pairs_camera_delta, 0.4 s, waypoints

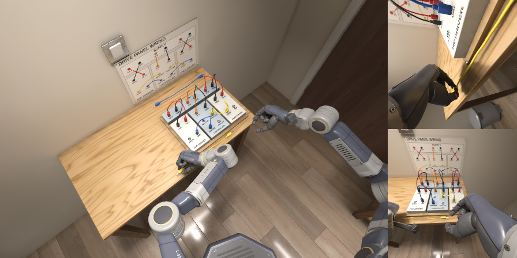R 243 -12 861, -50 54 68, -31 -84 44, 10, tips 15 29 124, 15 65 126, 7 43 74, -10 40 66, -22 39 60. L -50 174 954, -49 74 46, 66 66 -36, 0, tips 15 -36 125, 16 -59 126, 6 -44 68, -10 -40 60, -21 -40 54. Base. Camera 957, -3 -45 -89

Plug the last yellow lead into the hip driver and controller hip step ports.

R: position x=-4 y=+2 z=+1 rotation rx=+0.6 ry=+0.8 rz=-0.4 thumb thumb_x=+0 thumb_y=+0 thumb_z=+0 index index_x=+0 index_y=+0 index_z=+0 middle middle_x=+0 middle_y=+0 middle_z=+0 ring ring_x=+0 ring_y=+0 ring_z=+0 little little_x=+0 little_y=+0 little_z=+0 | L: position x=-28 y=+12 z=-23 rotation rx=+9.8 ry=+10.7 rz=-5.6 grip=-1 thumb thumb_x=+2 thumb_y=-14 thumb_z=-5 index index_x=+2 index_y=+14 index_z=-5 middle middle_x=+0 middle_y=+0 middle_z=-4 ring ring_x=+0 ring_y=-1 ring_z=-3 little little_x=+0 little_y=-1 little_z=-2 | base forward=+0 left=+0 turn_left=+0.0
